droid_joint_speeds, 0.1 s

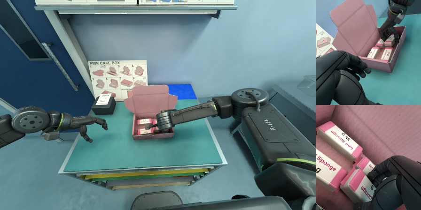R joints 83 28 -111 113 41 -73 99, 466 -47 906, -9 0 -100, 100 0 -9, 31, tips 12 14 105, 17 58 105, 3 57 104, -11 58 102, -23 55 92. L joints 109 87 -116 130 103 -46 1, 377 228 1041, -20 -23 -95, -76 65 0, 58, tips 12 -4 104, 18 -74 105, 4 -75 105, -10 -75 102, -23 -76 91. Torso joints 780. Base. Head -5 46. Camera 132 -6 1452, 69 -6 -72, -9 -100 0

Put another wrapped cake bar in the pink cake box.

[0.02, -0.02, -0.06, -0.09, 0.02, 0.10, -0.01, 0.80, 0.006, -0.036, 0.014, 0.001, 0.033, 0.006, 0.006, 0.017, 0.006, 0.000, 0.000, 0.000, 0.000, 0.000, 0.000, -0.01, -0.05, 0.00, -0.04, 0.02, 0.01, -0.01, 0.28, 0.000, 0.000, 0.000, 0.000, 0.000, 0.000, 0.000, 0.000, 0.000, 0.000, 0.000, 0.000, 0.000, 0.000, 0.000, -0.002, 0.000, 0.000, 0.00, 0.00, 0.00]
